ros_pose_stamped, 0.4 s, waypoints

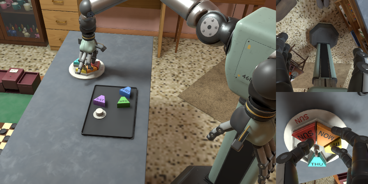R 246 -776 61, 2 -1 -100, 93 37 2, 111, tips 0 -25 145, 23 26 147, 0 103 128, -23 26 147. L 406 63 315, 0 0 -100, 0 -100 0, 126, tips 0 76 145, 23 -74 147, 0 -74 147, -23 -74 147. Base. Camera 852 140 836, -54 -51 -67, -71 70 4
right_pose: {position: {x: 0.2458, y: -0.7755, z: 0.0612}, orientation: {x: 0.563, y: 0.826, z: 0.000, w: 0.013}}
right_gripper: {position: 0.1107}
right_thumb: {thumb_x: 0.0000, thumb_y: -0.0254, thumb_z: 0.1449}
right_index: {index_x: 0.0230, index_y: 0.0265, index_z: 0.1465}
right_middle: {middle_x: 0.0000, middle_y: 0.1030, middle_z: 0.1283}
right_ring: {ring_x: -0.0230, ring_y: 0.0263, ring_z: 0.1469}
left_pose: {position: {x: 0.4058, y: 0.0631, z: 0.3148}, orientation: {x: -1.000, y: 0.000, z: 0.001, w: 0.001}}
left_gripper: {position: 0.1261}
left_thumb: {thumb_x: 0.0000, thumb_y: 0.0757, thumb_z: 0.1449}
left_index: {index_x: 0.0230, index_y: -0.0741, index_z: 0.1465}
left_middle: {middle_x: 0.0000, middle_y: -0.0741, middle_z: 0.1465}
left_ring: {ring_x: -0.0230, ring_y: -0.0741, ring_z: 0.1465}
base: {forward: 0.0000, left: 0.0000, turn_left: 0.000}

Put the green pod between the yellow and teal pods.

right_pose: {position: {x: 0.2482, y: -0.7554, z: 0.0952}, orientation: {x: 0.517, y: 0.856, z: -0.004, w: 0.009}}
right_gripper: {position: 0.1103}
right_thumb: {thumb_x: 0.0000, thumb_y: -0.0253, thumb_z: 0.1455}
right_index: {index_x: 0.0230, index_y: 0.0261, index_z: 0.1464}
right_middle: {middle_x: 0.0000, middle_y: 0.1031, middle_z: 0.1282}
right_ring: {ring_x: -0.0230, ring_y: 0.0259, ring_z: 0.1468}
